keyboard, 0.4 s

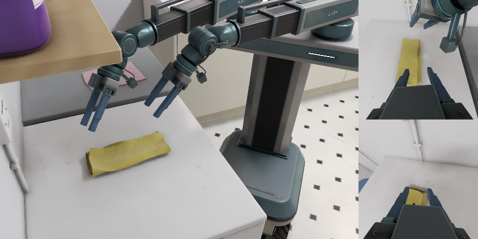R -247 557 708, -38 74 -55, -58 27 77, 48. L -75 558 788, -60 75 -28, -50 -7 86, 48. Camera 675, 0 61 80, 100 0 0

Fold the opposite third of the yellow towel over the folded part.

R> r14 i1 l1 L> r16 w1
